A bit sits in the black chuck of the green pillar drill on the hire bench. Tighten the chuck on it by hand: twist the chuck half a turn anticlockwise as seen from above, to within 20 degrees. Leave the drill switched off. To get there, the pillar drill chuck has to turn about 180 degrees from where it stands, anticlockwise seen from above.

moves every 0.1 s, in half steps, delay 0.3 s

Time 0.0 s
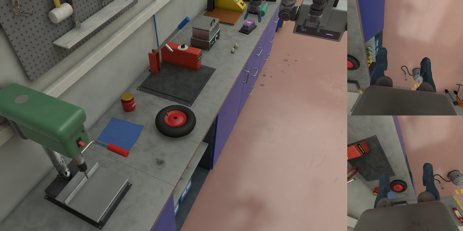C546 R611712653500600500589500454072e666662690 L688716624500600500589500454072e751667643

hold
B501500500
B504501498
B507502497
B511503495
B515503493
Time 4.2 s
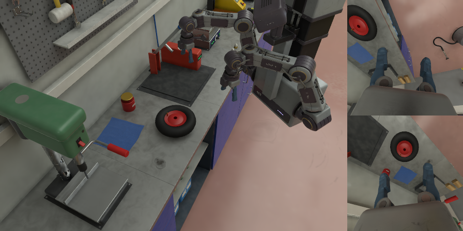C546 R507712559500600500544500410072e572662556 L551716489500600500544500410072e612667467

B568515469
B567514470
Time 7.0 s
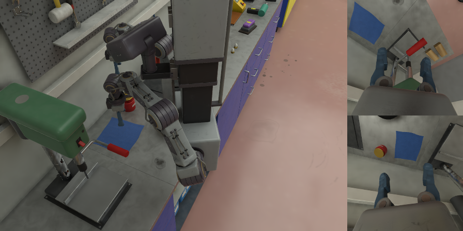C546 R422712540500600500506500400072e482662512 L436716459500600500506500400072e485667416

L498514481513516508500
L496520468521524512500
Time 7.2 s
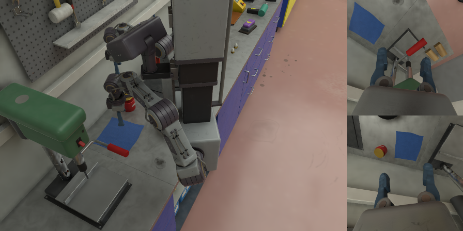C546 R422712540500600500506500400072e482662512 L436716459500600500506500400072e485667416

L496524461524530515500
L492526456526534515500
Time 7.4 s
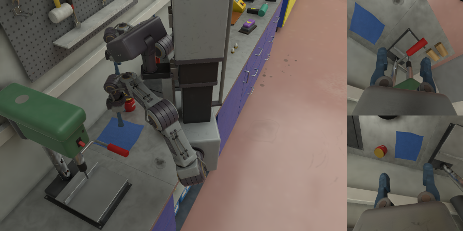C546 R422712540500600500506500400072e482662512 L436716458499600502504502400072e484667415

L491526454526536515500
L490526453526536515500
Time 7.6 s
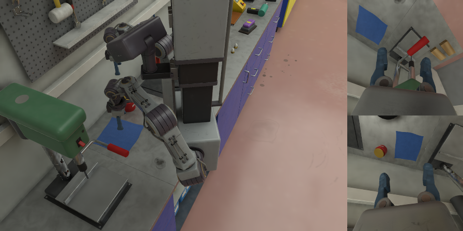C546 R422712540500600500506500400072e482662513 L436718456496600508497508400072e483665408

L487526452525536514500
L487526452525536514500
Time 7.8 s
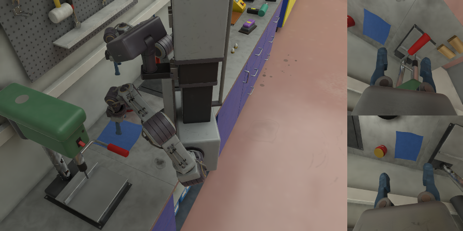C546 R422712540500600500506500400072e482662513 L435721452492598516486515402072e482665398

L484528452524536512500
L483528450524538512500
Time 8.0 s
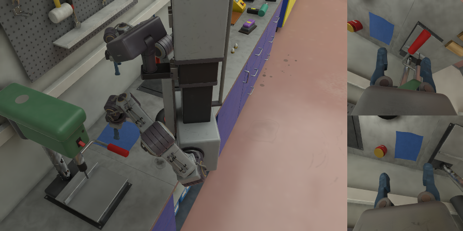C546 R422712540500600500506500400072e482662513 L434723448490596525474522406072e481665389

L483530450522538513500
L480528450522538513500
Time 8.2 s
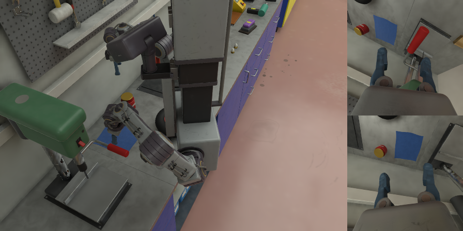C546 R422712540500600500506500400072e482662513 L433725445490594531466526410072e481667380

L479528451522538513500
L475528449522538513500
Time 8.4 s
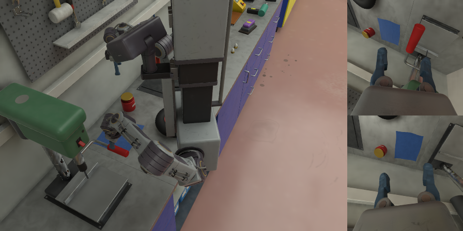C546 R422712540500600500506500400072e482662513 L431728440490591541453532418072e480670373

L473528448521540514500
L472530449520540513500
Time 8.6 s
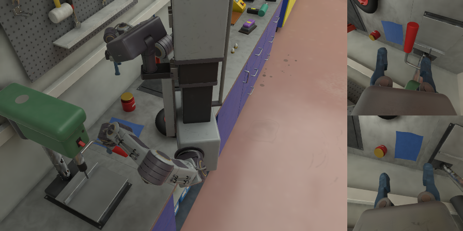C546 R422712540500600500506500400072e482662513 L430730435492587548442535426072e480673367

L470530450520540513500
L467532449518540514500
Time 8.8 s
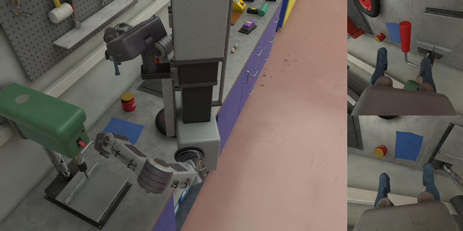C546 R422712540500600500506500400072e482662513 L428732431494584555433537436072e479676362

L463534447519538516500
L461536447519538516500
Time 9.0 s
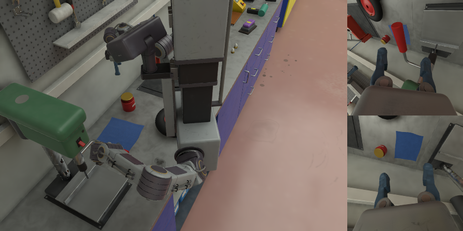C546 R422712540500600500506500400072e482662513 L426734428497581559426538444072e479679359

L458536447519538516500
L455536449519538516500
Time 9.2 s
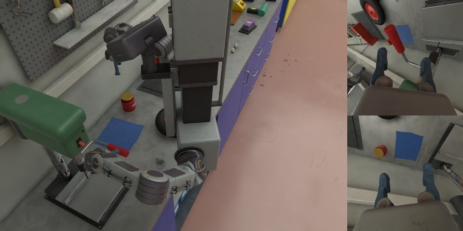C546 R422712540500600500506500400072e482662512 L422738422502577564417537459072e477682356

L450538453520538517500
L445540456523538518500
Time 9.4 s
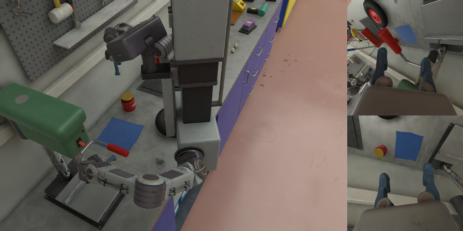C546 R422712540500600500506500400072e482662512 L419741418507573568411536471072e475685355

L442546459523536518500
L437548465526532518500
